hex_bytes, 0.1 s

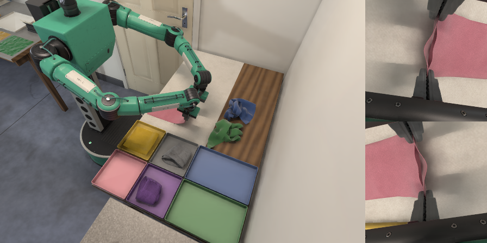R 22 942 759, -9 98 18, 90 16 -42, 2. L 65 945 854, -19 98 -5, -90 -15 42, 2. Base. Camera 1013, 0 79 61, 100 0 0

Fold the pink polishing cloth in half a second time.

80A7AA7B97C3801806FFF80B84F7B283E803808FFF800800800
